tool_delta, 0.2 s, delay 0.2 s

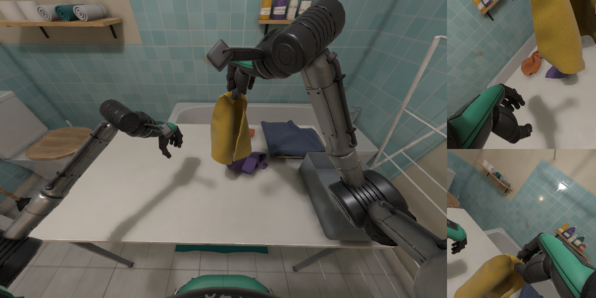R 28 176 381, -13 92 36, -31 -38 87, 0, tips 17 40 123, 21 55 127, 4 53 125, -13 47 122, -28 49 109. L -176 383 385, 0 100 -1, -36 0 -93, 40, tips 15 -19 124, 21 -74 125, 4 -74 125, -13 -75 121, -28 -77 109. Base. Head 0 41. Camera 573, 0 70 71, 100 0 0

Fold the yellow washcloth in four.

R500500500t504539476i497472486m501488493r500500500l500500500 L500500500500500500499t500499500i500500500m500500500r500500500l500500500 B500500500
